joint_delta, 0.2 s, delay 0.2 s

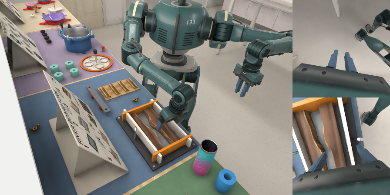R joints 84 -9 -93 49 -90 98 13, 490 44 60, -17 -17 -97, -70 71 0, 94. L joints 103 83 -93 130 -82 97 -8, 322 329 170, 0 0 -100, -82 -58 0, 22. Torso joints 355. Base. Camera 1130 55 733, -75 -14 -65, -22 97 5

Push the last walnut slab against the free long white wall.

R481496490493491480498473 L500500500500500500500500 B500500500
